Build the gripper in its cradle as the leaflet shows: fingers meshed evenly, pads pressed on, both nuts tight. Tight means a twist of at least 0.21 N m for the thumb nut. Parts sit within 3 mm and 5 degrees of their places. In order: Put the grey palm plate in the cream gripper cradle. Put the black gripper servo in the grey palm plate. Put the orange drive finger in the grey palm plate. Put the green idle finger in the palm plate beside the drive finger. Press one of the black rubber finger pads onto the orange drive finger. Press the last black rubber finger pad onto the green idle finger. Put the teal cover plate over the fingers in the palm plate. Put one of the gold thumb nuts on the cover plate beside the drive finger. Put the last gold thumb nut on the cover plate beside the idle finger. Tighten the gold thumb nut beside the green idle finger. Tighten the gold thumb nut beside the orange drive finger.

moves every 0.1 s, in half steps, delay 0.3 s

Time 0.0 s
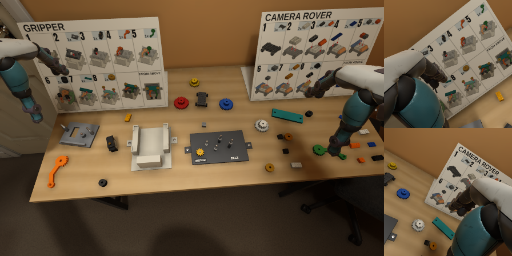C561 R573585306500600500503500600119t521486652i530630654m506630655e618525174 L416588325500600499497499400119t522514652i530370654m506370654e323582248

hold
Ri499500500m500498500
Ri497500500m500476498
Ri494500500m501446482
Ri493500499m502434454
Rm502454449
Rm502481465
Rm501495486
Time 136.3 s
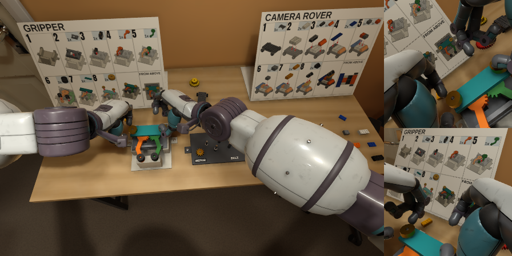C561 R474627330442581495465481592022t524527632i526584636m509554593e592567227 L451631321500600501494501400016t523467633i526416635m508446593e335565271

Rt495493502
Rt496495501
Rt496493502
Rt497495501
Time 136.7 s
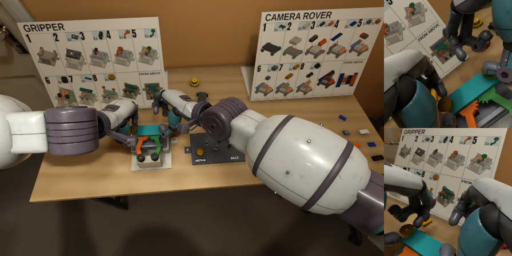C561 R475627330442581495465481592022t525526632i526584636m509554593e592567227 L454632321500600500494500400017t524468634i526416635m508446593e339565273

Rt496493502
Rt497495501 Lt500497500i500503500
Rt496493502 L497504505t500495500i500505500
Rt497495501 L495506506i500505500
Rt496493502 Li500500499
Rt497495501 Lt500501499i500502499
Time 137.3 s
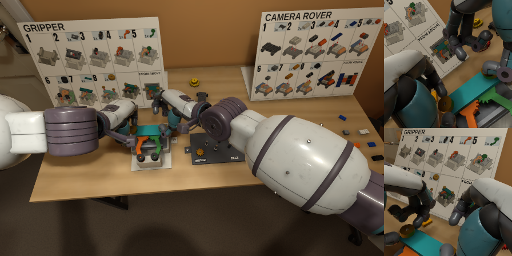C561 R475627330442581495465481592022t525526632i526584636m509554593e592567227 L454632321500600500494500400015t524466634i526417635m508446593e338565273

Rt496493502 L499502503t501493496i502510496m500500498
Rt497495501 L499502503500502500500t502486493i503517492m500501496
Rt496493502 L501502502500506500500t502482492i504519491
Rt496495501 L501500502500516500500m500500496
Rt496493502 L501500504500532500500t501481492i503519491m501500496e473498487
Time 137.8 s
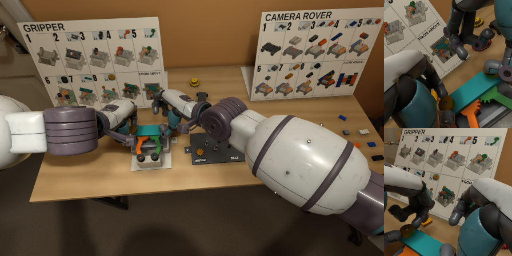C561 R475627330442581495465481592022t525526632i526584636m509554593e592567227 L453632322500600500494500400010t524464633i526421635m508446592e338565272

Rt496495501 L503500503500546500500m501500496
Rt496493502 L501500504500550500500m500500496
Rt497495501 L501502504497548499500
Rt496493502 L501502504499540498500m500500496
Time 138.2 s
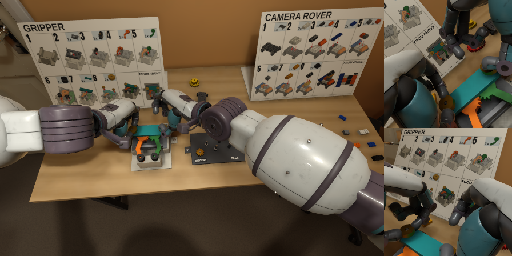C561 R475627330442581495465481592022t525526632i526584636m509554593e592567227 L453632322500600500481500402007t525462632i527422634m508446587e335566271

Rt497495501 L503500503499528498500e485502492
Rt496493502
Rt497495501 Lm500499498
Rt496493502 L501502502500502500500
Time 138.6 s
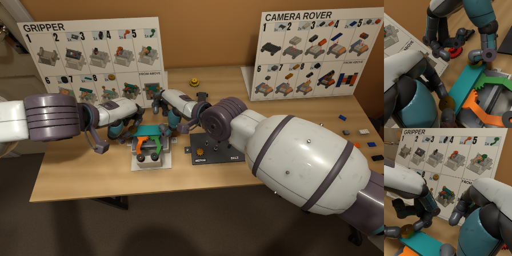C561 R475627330442581495465481592022t525526632i526584636m509554593e593567227 L454632322500600500450500413008t525462633i526422635m509446582e329568268

Rt497495501
Rt496493502
Rt497495501
Rt496493502
Rt497495501 L503502501500506500500
Rt496493502 L503502501498518501500
Rt497495501 L503502501498526501500
